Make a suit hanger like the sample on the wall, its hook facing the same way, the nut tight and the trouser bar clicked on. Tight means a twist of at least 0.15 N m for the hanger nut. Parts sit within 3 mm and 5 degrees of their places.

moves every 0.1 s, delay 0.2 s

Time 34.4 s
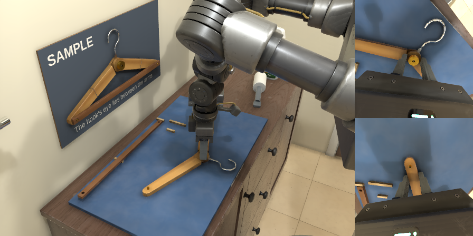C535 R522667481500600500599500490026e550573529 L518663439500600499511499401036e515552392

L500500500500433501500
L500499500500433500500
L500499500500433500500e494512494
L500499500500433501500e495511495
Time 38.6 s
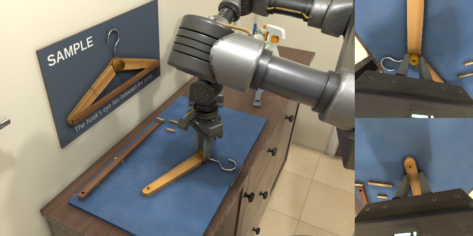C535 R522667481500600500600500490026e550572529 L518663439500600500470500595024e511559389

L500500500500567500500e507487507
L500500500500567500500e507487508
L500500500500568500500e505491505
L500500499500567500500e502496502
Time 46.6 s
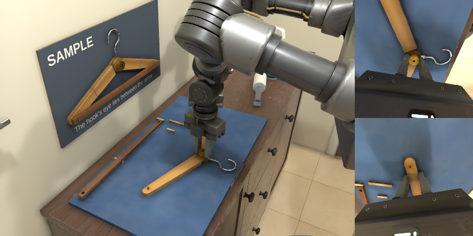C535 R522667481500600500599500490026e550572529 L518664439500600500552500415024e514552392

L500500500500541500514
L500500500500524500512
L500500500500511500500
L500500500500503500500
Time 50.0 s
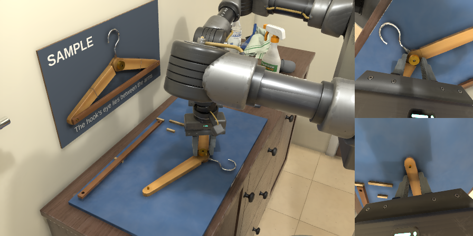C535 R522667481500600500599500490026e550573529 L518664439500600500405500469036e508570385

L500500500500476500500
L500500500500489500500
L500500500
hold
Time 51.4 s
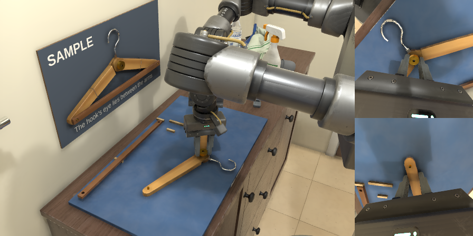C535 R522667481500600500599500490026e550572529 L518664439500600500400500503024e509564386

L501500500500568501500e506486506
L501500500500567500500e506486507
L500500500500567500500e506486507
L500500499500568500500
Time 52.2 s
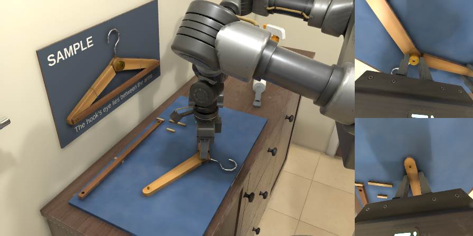C535 R522667481500600500600500490026e550572529 L519664439500600500525500597024e513554391

L500500499499568500500e500499500
L500500499500567500500
L499500500500568500500e499501499
L499500500500568500500e500500499
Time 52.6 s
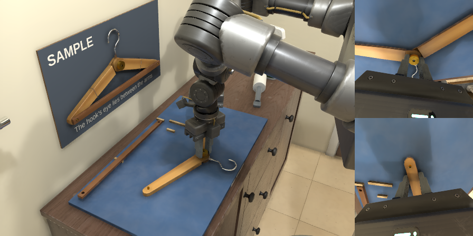C535 R522667481500600500600500490026e550572529 L519664438500600500591500541024e514552392

L500500500500568500500e499502498
L500499500500567500500e500500500
L500499500500567500500e499501500
L499500500499567500500e500500501
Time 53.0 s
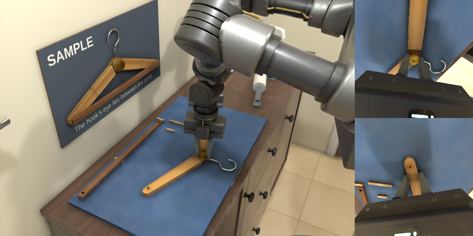C535 R522667481500600500600500490026e550572529 L518664438500600500583500445023e514553392

L500500500500566500500
L500500500500555500500
L500500500500541501515
L500500500500524501513
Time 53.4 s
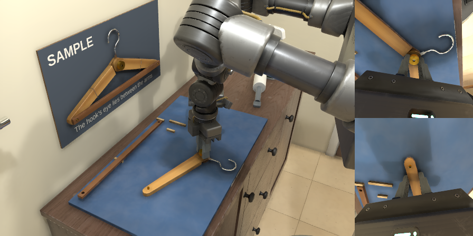C535 R522667481500600499600500490026e550572529 L518664438500600500515500401023e514552393

L500500500500511500500
L500499500500503500500
hold
hold
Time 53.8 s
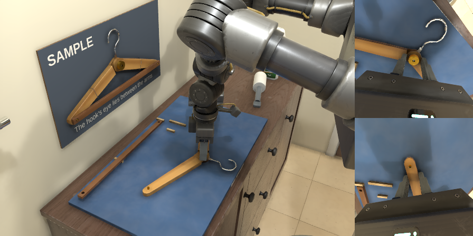C535 R522667481500600499599500490026e550572529 L518664439500600500493500400036e515551393

L500500500
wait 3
L500500500500475500500
L500500500499451499500
L500500500500435499500
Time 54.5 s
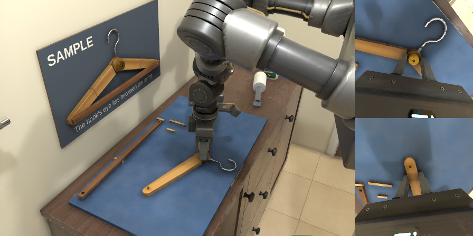C535 R522667481500600499599500490026e550572529 L518664439500600500495500400036e515551393

L501500500500434500500e494512493
L501500500500433501500e495511494
L501500500500433500500e495512495
L501500501500432500500
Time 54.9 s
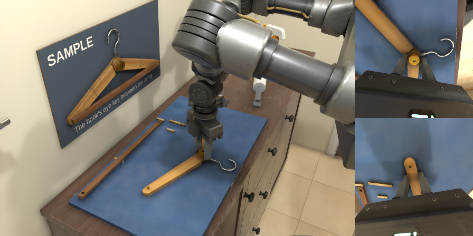C535 R522667481500600500600500490026e550573529 L518664439500600500570500429036e512556390

L500500500500432500500
L500500500500433500500
L500500500500433500500
L500500500500432500500e496512495
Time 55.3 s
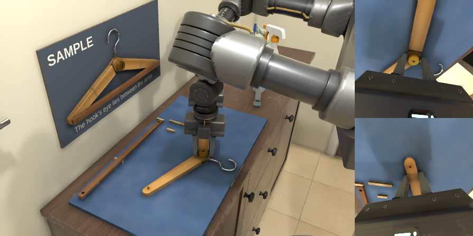C535 R522667481500600500599500490026e550573529 L518664439500600500598500521036e510561387

L501500500500433500500
L501499500500433501500
L501500500499433500500
L500500500500433500500
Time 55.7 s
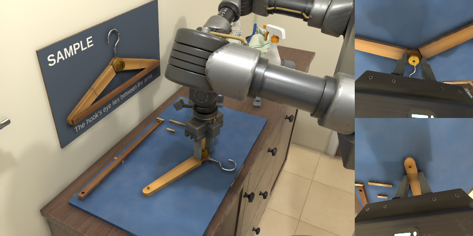C535 R522667481500600500599500490026e550573529 L519664439500600500544500590036e508567385

L500501500500433500500e499503499
L500500499500432500500e500499500
L500500500500433500500e501499502
L500500500500433500500e501499501
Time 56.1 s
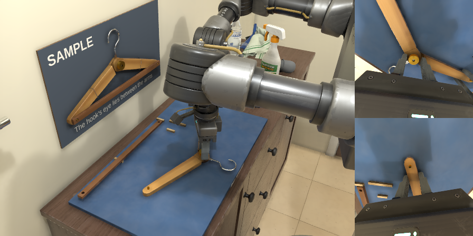C535 R522667481500600500600500490026e550572529 L518664439500600500469500595036e508569385

L499500500500433500500e500501500
L500499500500435500500e501497501
L500499500500440500480e500499500
L501500499500459500500e500500500
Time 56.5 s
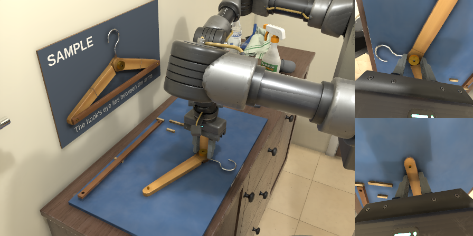C535 R522667481500600500599500490026e550572529 L518664439500600500406500535036e508569384

L500499500500480500500
hold
hold
hold
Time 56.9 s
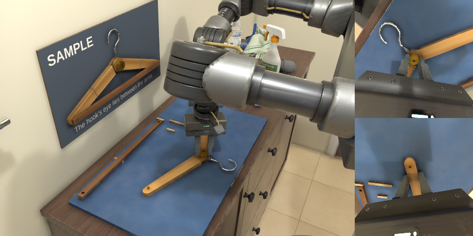C535 R522667481500600500599500490026e550572529 L518664439500600500401500488023e508569385

hold
L500500500500500500490
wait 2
L501500500500525500500
L501501500500549499500
L501501500500565499500e503487504
L501500499500566500500e504485505
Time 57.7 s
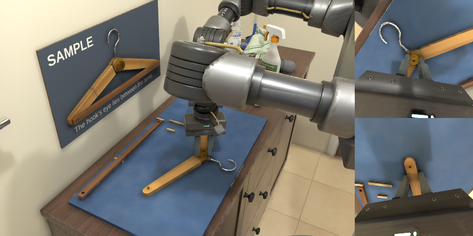C535 R522667481500600500599500490026e550572529 L518664439500600500400500507023e508568385

L501501499500566500500e505485506
L501501499500566500500
L500500499500566500500
L500500499500567500500
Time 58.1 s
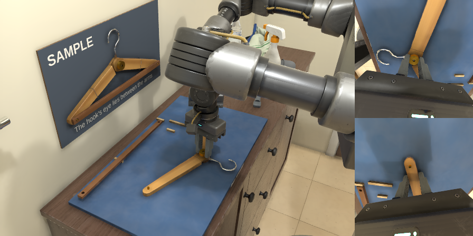C535 R522667481500600500600500490026e550573529 L519664439500600500451500587023e509562387

L500500499500567500500e506486508
L500500499500567500500e507485509
L500500499500566500500e507485509
L500500499500566500500e507487508
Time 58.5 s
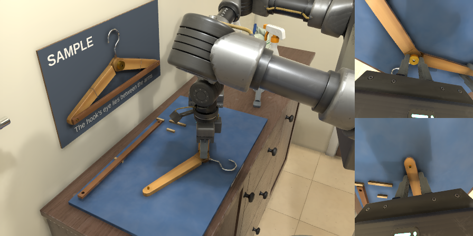C535 R522667481500600500600500490026e550573529 L519664438500600500526500597023e511557389

L500500499500566500500e507487508
L500500500500565500500e503495504
L499500499500553500500e500500501
L499500499500539500500
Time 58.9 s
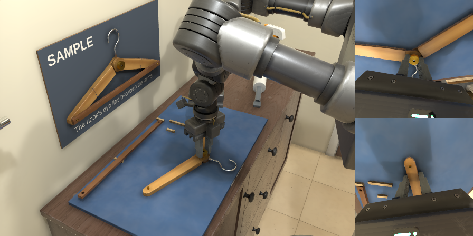C535 R522667481500600499600500490026e550572529 L519664438500600500591500542023e514553392

L499500499500531500500
L500500499500530500500e501500500
L500500500500529500500e498504498
L500500500500529500500
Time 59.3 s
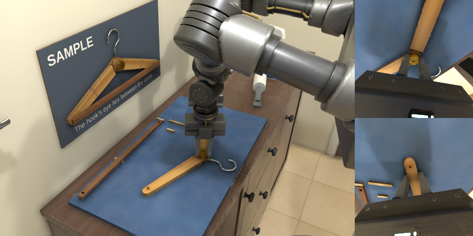C535 R522667481500600499599500490026e550573529 L518664438500600500599500489023e514552392

L500501500500529500500
L500501500500529500500
L500501500500529500500e499502499
L500501500500528499500e498505497
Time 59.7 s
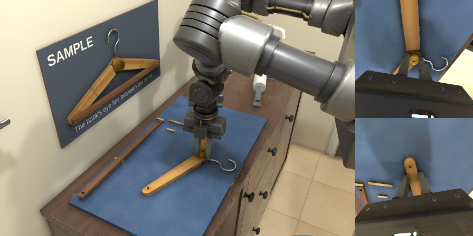C535 R522667481500600499599500490026e550572529 L518664438500600500586500449023e514552392

L500501500500522499500e499503498
L500501500500516500500e501500501
R500500500500500500500 L500500500500495500500
hold
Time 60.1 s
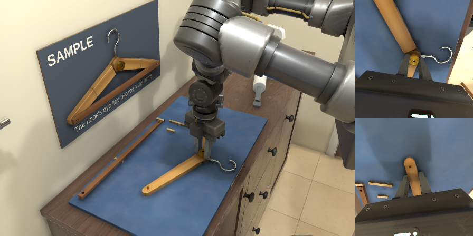C535 R522667481500600500599500490026e550573529 L518664438501600500569500427023e514553392

hold
hold
hold
R500500500500501500518 L500500500500499500517
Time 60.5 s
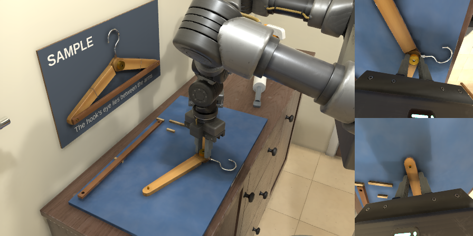C535 R522667481500600500599500490026e550573529 L518664438501600500573500431023e513554391

hold
hold
R500500500500500500500
hold
hold
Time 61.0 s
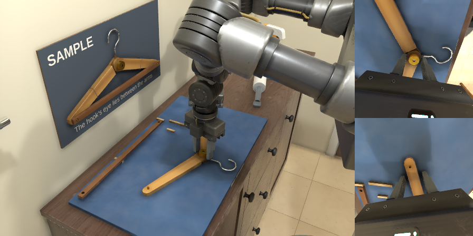C535 R522667481500600500599500490044e550573529 L518664439501600500573500432040e513554391

R500496500 L500496500
R500486500 L500485500
R496476499500502500492 L498476499500497501496
R485472496501505501500e498475490 L493473497500490501500
R469475494501509503500e493473478 L484478493500479501500
